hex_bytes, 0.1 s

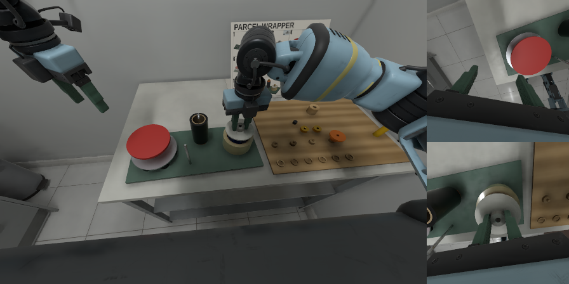R 83 330 299, 0 100 0, 98 0 18, 27. L -303 225 282, 0 100 0, 92 0 -40, 76. Base. Head -5 54. Camera 448, 0 81 58, 100 0 0

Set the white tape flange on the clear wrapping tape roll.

8017FD812800800800D118008008008008008004E8800800800800800
